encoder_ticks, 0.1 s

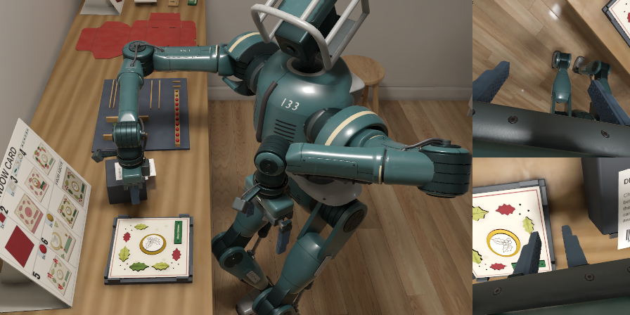R joints 91 34 -98 97 -90 83 -94, 466 -126 100, -1 -1 -100, -38 -92 1, 30. L joints -18 123 34 129 -58 79 -129, 323 263 259, 0 0 -100, 0 -100 0, 110. Torso joints 372. Base. Camera 794 830 1084, -43 -63 -65, -84 53 4
3081,2430,933,3157,1024,2991,981,30,1838,3450,2435,3511,1387,2952,578,110,372,0,0,2048

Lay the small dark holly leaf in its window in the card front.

3102,2573,918,3242,1030,2993,1031,30,1838,3451,2435,3512,1387,2952,579,110,372,0,0,2048
